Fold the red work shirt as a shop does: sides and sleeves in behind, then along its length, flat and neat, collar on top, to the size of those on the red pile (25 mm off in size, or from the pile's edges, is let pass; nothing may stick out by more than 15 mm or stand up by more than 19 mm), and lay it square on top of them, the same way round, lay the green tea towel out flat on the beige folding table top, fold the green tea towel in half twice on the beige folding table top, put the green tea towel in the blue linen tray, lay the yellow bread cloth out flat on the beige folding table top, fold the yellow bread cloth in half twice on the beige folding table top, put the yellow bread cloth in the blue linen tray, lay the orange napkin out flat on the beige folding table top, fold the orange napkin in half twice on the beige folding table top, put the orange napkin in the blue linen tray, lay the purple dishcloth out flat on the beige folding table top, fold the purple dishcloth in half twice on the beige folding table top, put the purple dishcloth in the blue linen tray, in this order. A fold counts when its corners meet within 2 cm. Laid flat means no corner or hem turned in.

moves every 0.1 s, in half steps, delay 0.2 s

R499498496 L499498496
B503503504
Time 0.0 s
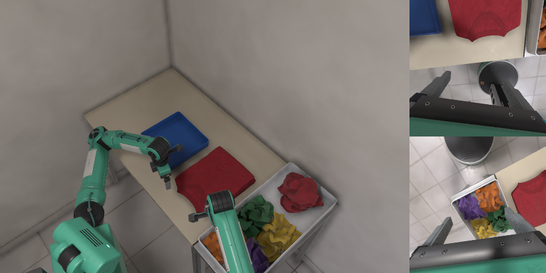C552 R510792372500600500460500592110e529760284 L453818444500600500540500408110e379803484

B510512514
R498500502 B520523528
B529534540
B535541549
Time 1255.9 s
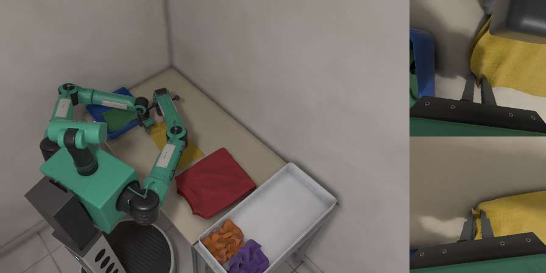C552 R440883578504600496565494424013e465812493 L414883559505600495564493424014e321810562

R507512493495500497497 L505510489494500497497
R507512491495500495500 L507512489
R505512493495500497500
hold
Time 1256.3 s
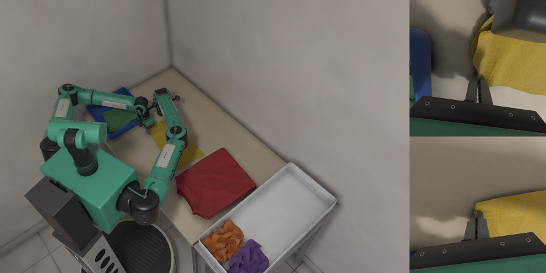C552 R441883577506600493564491424003e465812493 L415883558507599493564490424005e321810562

R503512494498500498500 L503510494
L503512494
hold
hold
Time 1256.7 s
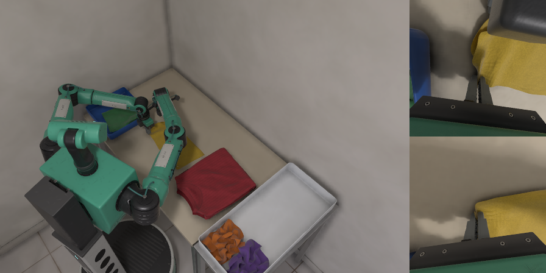C552 R441883577507599492564489424003e463811493 L415883558507599492564490424005e321810562

R503510494 L501508494
R503504494 L501502494
R503494495 L501490494
R503480495500500500500 L501478496
R499468496505500503500 L500466498505500503500
R499462496507500505500 L498462498507500505500
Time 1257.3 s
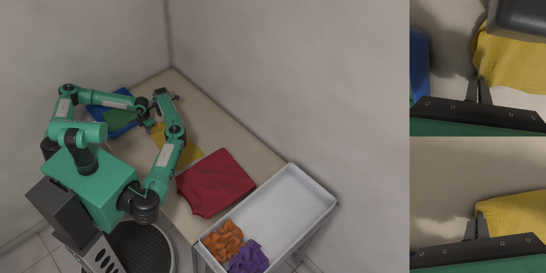C552 R441882577507599491564489424003e464811493 L416882557506599492564490424004e321809562

R500464498509500509500 L498464498509502507500
R498468500509500509500 L498470500509502509500
R498476500507500507500 L500478500507500507500
R500484498505500503500 L500486500505500505500
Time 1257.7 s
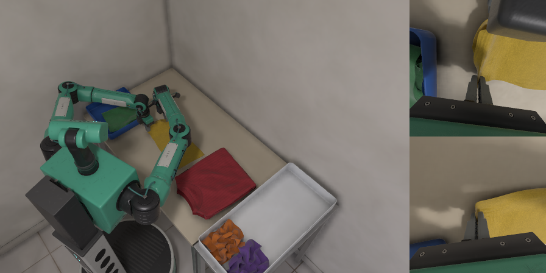C552 R441876577504600496564494424003e470808492 L415875558503600496564495423004e321806562

L500492498
hold
R501498496500500502500
hold
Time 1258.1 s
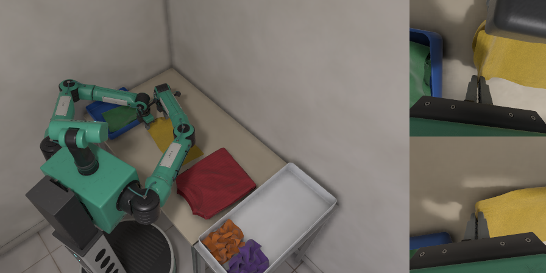C552 R441873578501600499565499424003e473806491 L415872558499600500564500423004e323804563

hold
hold
hold
R498496498 L498496498
